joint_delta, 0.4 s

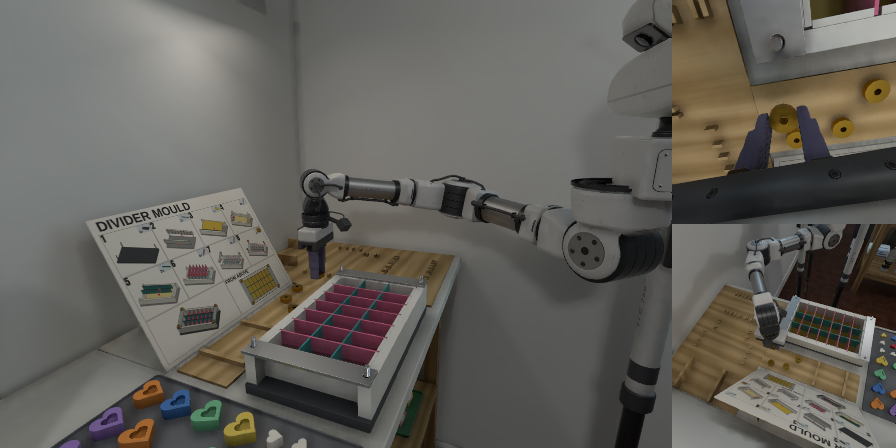R joints 47 93 -82 83 -88 98 -147, 818 -56 60, 0 0 -100, -6 100 0, 28. Torso joints 581. Base. Camera 401 711 397, 42 -88 -24, -91 -42 -3

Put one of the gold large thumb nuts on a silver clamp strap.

R499541531493537535432472
